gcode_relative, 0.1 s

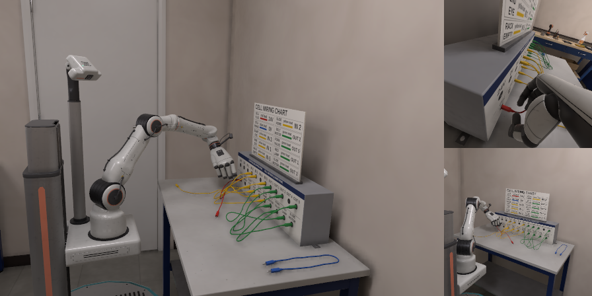R 712 140 59, 35 -5 -94, -12 -99 1, 9, tips 25 45 155, 25 89 157, 9 62 105, -14 57 94, -31 55 85. Base. Camera 16 -1390 573, 37 91 -20, 93 -37 4

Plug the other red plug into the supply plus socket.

G91 G1 X-7.3 Y-4.1 Z15.4 A0.5 B-1.0 C-1.0 S9.3
